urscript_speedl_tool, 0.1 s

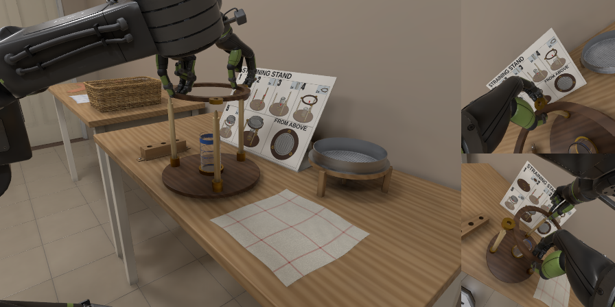R -132 135 739, 0 100 0, 75 0 67, 9, tips 15 35 124, 23 59 125, 6 59 124, -10 42 56, -22 42 51. L 29 139 876, -1 100 0, -75 0 -67, 33, tips 15 -23 124, 24 -71 126, 6 -71 125, -10 -43 56, -22 -42 51. Base. Camera 395, 0 38 93, 100 1 0

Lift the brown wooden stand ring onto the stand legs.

speedl(in_tool([-0.003, -0.003, 0.013, 0.00, 0.00, 0.00]), a=5) # right
rq_move(255) # right
set_thumb([0.000, 0.000, 0.000]) # right
set_index([0.000, 0.000, 0.000]) # right
set_middle([0.000, 0.000, 0.000]) # right
set_ring([0.000, 0.000, 0.000]) # right
set_little([0.000, 0.000, 0.000]) # right
speedl(in_tool([-0.006, 0.000, 0.012, 0.03, 0.02, 0.00]), a=5) # left
rq_move(206) # left
set_thumb([0.000, 0.000, 0.000]) # left
set_index([0.000, 0.000, 0.000]) # left
set_middle([0.000, 0.000, 0.000]) # left
set_ring([0.000, 0.000, 0.000]) # left
set_little([0.000, 0.000, 0.000]) # left
set_base([0.000, 0.000, 0.00])
